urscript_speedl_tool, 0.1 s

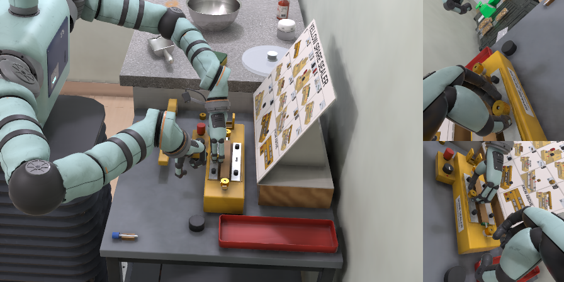R -17 818 967, 1 100 0, 74 -1 67, 14, tips 14 20 91, 15 58 92, 6 36 62. L 42 889 1124, 0 100 0, -19 0 98, 24, tips 13 -21 104, 18 -58 105, 4 -58 105. Base. Camera 1769, 2 60 80, 100 -4 0

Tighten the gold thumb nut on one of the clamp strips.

speedl(in_tool([0.000, 0.000, 0.000, 0.00, 0.00, 0.00]), a=5) # right
rq_move(210) # right
set_thumb([0.000, 0.000, 0.000]) # right
set_index([0.000, 0.000, 0.000]) # right
set_middle([0.000, 0.000, 0.000]) # right
speedl(in_tool([0.000, 0.000, 0.000, 0.00, 0.00, 0.00]), a=5) # left
rq_move(182) # left
set_thumb([0.000, 0.000, 0.000]) # left
set_index([0.000, 0.020, -0.001]) # left
set_middle([0.000, 0.000, 0.000]) # left
set_base([0.000, 0.000, 0.00])
